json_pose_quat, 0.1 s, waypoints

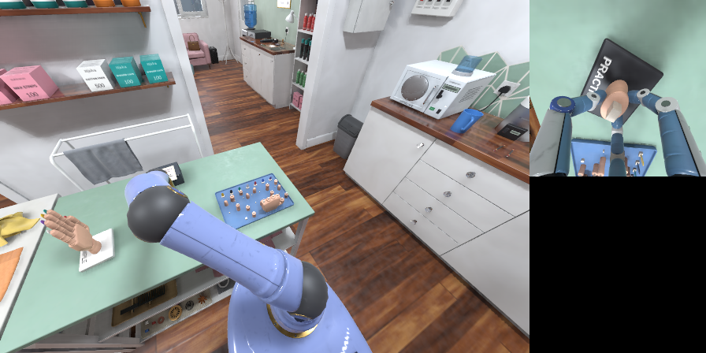R 512 268 55, -2 0 -100, 92 -39 -2, 33, tips 0 -27 146, 20 11 146, -20 11 146. Base. Camera 13 117 731, 62 -30 -72, -43 -90 0
{"arm": {"position": [0.512, 0.268, 0.055], "rotation": [0.008, -0.835, -0.550, 0.009], "gripper": 0.033, "thumb": [0.000, -0.027, 0.146], "index": [0.020, 0.011, 0.146], "middle": [-0.020, 0.011, 0.146]}, "base": [0.000, 0.000, 0.000]}

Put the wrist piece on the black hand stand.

{"arm": {"position": [0.513, 0.268, 0.053], "gripper": 0.018, "thumb": [0.000, -0.010, 0.140], "index": [0.006, -0.001, 0.138], "middle": [-0.007, -0.003, 0.138]}}
